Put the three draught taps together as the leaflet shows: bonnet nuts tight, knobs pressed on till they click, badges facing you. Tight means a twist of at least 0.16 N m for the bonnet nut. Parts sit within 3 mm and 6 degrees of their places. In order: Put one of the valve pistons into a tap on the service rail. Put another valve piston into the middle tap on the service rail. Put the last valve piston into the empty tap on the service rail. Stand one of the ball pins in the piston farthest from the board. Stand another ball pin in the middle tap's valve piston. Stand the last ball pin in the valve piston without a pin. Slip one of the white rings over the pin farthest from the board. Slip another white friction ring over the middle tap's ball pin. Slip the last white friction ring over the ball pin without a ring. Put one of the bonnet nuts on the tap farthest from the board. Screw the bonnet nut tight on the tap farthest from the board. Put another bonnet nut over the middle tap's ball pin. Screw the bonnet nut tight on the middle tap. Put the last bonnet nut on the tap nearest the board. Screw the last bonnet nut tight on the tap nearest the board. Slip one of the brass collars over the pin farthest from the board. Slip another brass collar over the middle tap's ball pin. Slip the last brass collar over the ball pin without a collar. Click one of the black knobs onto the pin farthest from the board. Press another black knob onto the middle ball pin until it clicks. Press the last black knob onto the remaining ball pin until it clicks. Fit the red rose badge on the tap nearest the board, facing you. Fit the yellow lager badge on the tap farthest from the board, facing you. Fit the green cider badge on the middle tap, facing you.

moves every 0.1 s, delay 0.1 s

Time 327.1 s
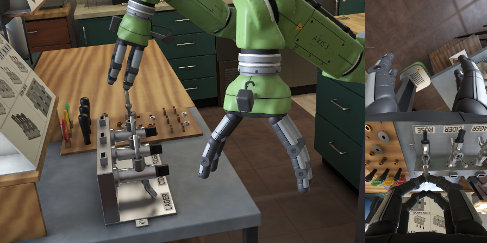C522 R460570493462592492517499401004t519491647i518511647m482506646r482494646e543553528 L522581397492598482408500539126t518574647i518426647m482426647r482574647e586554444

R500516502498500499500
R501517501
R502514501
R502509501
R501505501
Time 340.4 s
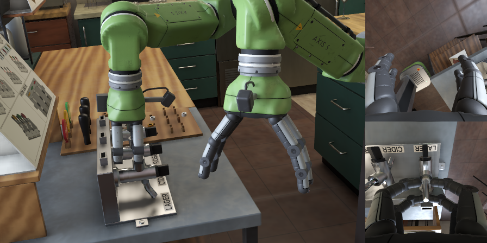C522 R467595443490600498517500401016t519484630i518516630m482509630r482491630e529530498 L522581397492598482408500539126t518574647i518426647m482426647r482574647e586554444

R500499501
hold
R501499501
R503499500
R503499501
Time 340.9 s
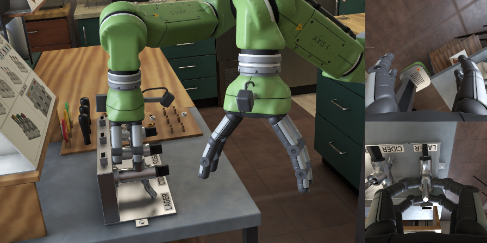C522 R467595443490600499517500401016t519484630i518516630m482509630r482491630e529529497 L522581397492598482408500539126t518574647i518426647m482426647r482574647e586554444

R503499503i500499500
R501499504i500498500
R500499504t500501500i500497500m500504500r500496500
R499499502t500502500
R499499500
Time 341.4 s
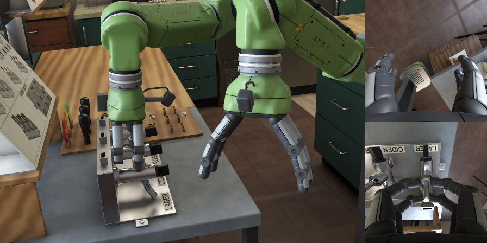C522 R467595443490600498517500401014t519485630i518514630m482512630r482488630e529530498 L522581397492598482408500539126t518574647i518426647m482426647r482574647e586554444

R501499500
R503499501t500498500i500501500m500503500r500497500
Rt500495500i500504500m500505500r500495500
Ri500505500
Rt500498500i500503500
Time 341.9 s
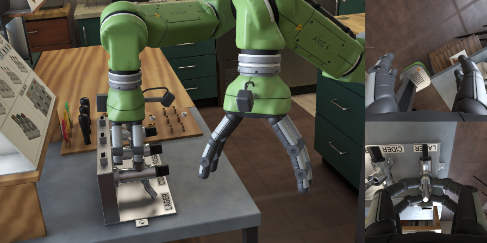C522 R467595443490600498517500401020t519481630i518517630m482517630r482483630e529530498 L522581397492598482408500539126t518574647i518426647m482426647r482574647e586554444

hold
Rt500501500
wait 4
R502499502
hold
hold
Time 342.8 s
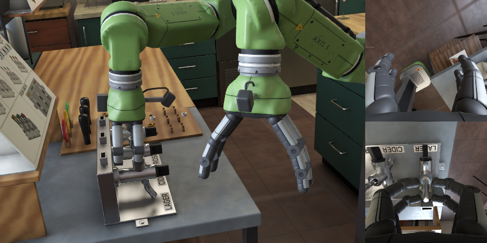C522 R467595443490600499517500401020t519482630i518518630m482518630r482482630e529530498 L522581397492598482408500539126t518574647i518426647m482426647r482574647e586554444

hold
R501489502
R501477502
R501464501
R503457503
R505460511
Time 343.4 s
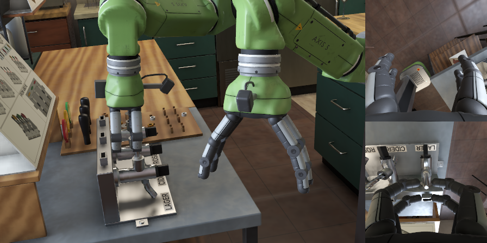C522 R467583443490599498517500401020t519482630i518518630m482518630r482482630e529529498 L522581397492598482408500539126t518574647i518426647m482426647r482574647e586554444

R507472522
R510491535501500498500
R512506546501500497500
R513513551
R514514551501500498500
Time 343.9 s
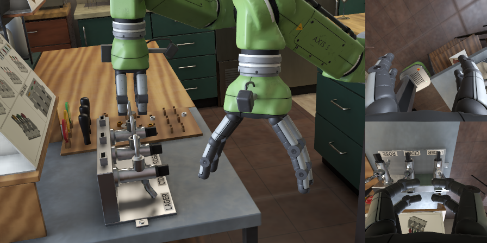C522 R472576460491600498517499401020t519482630i518518630m482518630r482482630e534540510 L522581397492598482408500539126t518574647i518426647m482426647r482574647e586554444

R514515550501500497500
R514515550501500497500
R514515550502500497500
R514516550502500497500
R514516551501500497500
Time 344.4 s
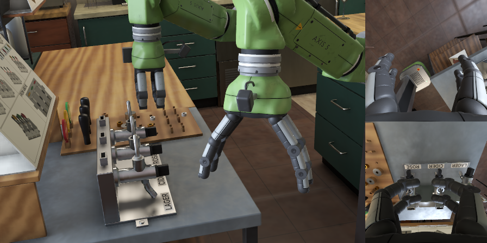C522 R478584487495600498517499401020t519482630i518518630m482518630r482482630e544551527 L522581397492598482408500539126t518574647i518426647m482426647r482574647e586554444

R514515551
R514515550501500498500
R514515551502500497500
R514515550
R514515550501500498500
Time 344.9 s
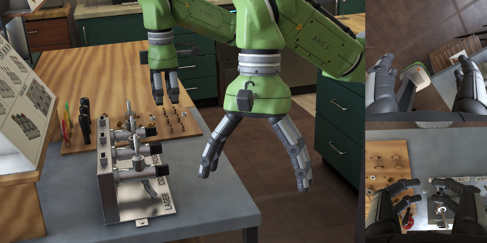C522 R485592514499600499517499401020t519482630i518518630m482518630r482482630e555557540 L522581397492598482408500539126t518574647i518426647m482426647r482574647e586554444

R514515550501500497500
R514516550
R513515550501500498500
R514515549501500498500
R514515549502500498500
